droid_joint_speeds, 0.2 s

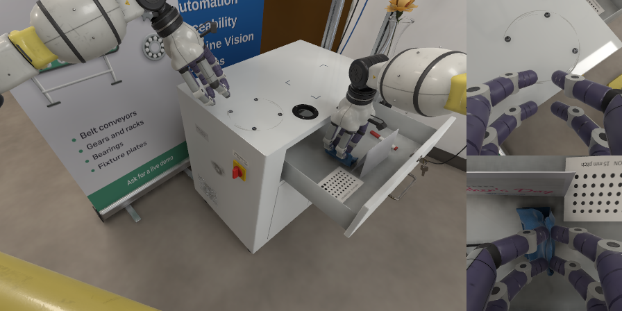R joints 96 6 -123 43 -67 70 68, 963 -189 717, 8 -6 -100, -82 56 -10, 0, tips 29 -4 233, 29 22 235, -29 19 236, -29 -5 232. L joints 86 45 -73 83 -79 79 -122, 848 288 951, 17 -47 -87, -94 -35 0, 22, tips 30 24 234, 29 -24 235, -29 -24 235, -29 24 235. Torso joints 530. Camera 149 23 1397, 67 20 -71, 29 -96 0

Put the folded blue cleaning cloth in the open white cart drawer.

[-0.02, 0.02, 0.03, 0.00, 0.02, -0.02, -0.02, 1.00, 0.000, 0.000, 0.000, 0.000, 0.000, 0.000, 0.000, 0.000, 0.000, 0.000, 0.000, 0.000, 0.00, 0.00, 0.00, 0.00, 0.00, 0.00, 0.00, 0.89, 0.000, 0.000, 0.000, 0.000, 0.000, 0.000, 0.000, 0.000, 0.000, 0.000, 0.000, 0.000, 0.000]
